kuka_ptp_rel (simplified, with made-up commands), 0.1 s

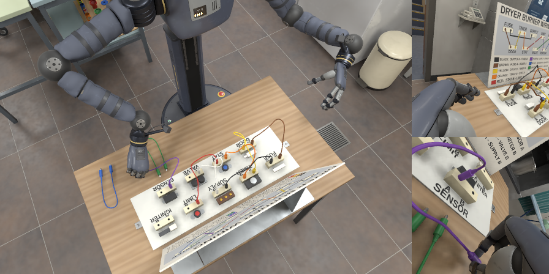R joints 83 80 -125 115 16 -63 79, 425 -489 32, -9 -41 -91, 96 -27 3, 0, tips 15 36 124, 16 58 125, 7 45 64, -10 42 57, -22 42 52. L joints 17 32 3 88 88 -74 0, 539 236 140, -16 -79 -59, -96 25 -9, 96, tips 15 12 123, 21 -106 124, 4 -106 125, -13 -107 122, -28 -104 102. Torso joints 762. Camera 941 -442 1131, -42 20 -89, 51 86 -4

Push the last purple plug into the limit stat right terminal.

R: PTP_REL {A1 -0.13, A2 0.86, A3 0.07, A4 -1.49, A5 -1.87, A6 4.52, A7 -1.92}
R: GRIP(0.0)
